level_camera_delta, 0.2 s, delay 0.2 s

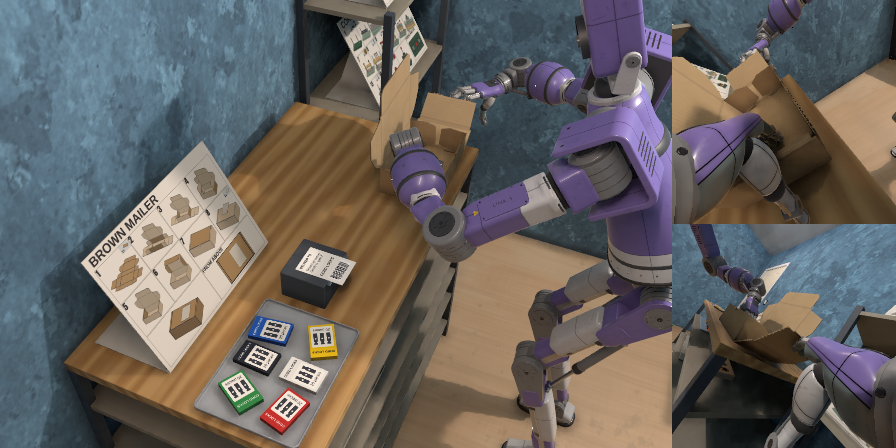R 383 1239 1786, -55 77 -33, -66 -64 -39, 96, tips 15 -37 106, 21 129 108, 4 131 108, -12 131 104. L 204 1224 1438, -4 100 -9, -35 -10 -93, 96, tips 15 12 123, 21 -105 124, 4 -107 125, -12 -107 121. Base. Camera 2067, 0 68 73, 100 0 0

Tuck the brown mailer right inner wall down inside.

R492480491502488497499t500500501i500501499m500500500 L499508498496499501500t500500500i500500500m498500501r500500500 B500500500
